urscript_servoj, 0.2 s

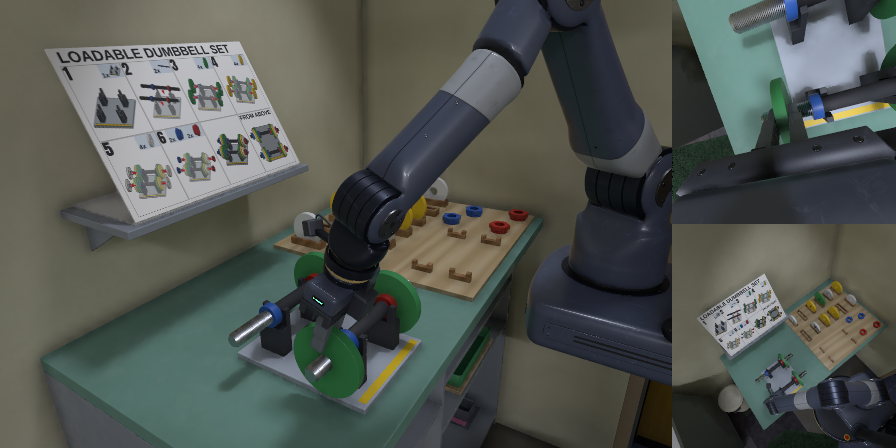R joints -60 47 82 -25 44 77, 370 417 121, 34 0 -94, 0 -100 -1, 15. Torso joints 551. Base. Camera 29 863 517, 53 -76 -37, -83 -56 -3
servoj([-1.0504, 0.8167, 1.4338, -0.4338, 0.7656, 1.3475])
rq_move(220)
set_torso([0.551])
set_base([0.000, 0.000, 0.0000])

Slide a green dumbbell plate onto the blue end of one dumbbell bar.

servoj([-1.0461, 0.8012, 1.4505, -0.4331, 0.7630, 1.3441])
rq_move(255)
set_base([0.000, 0.000, -0.0003])
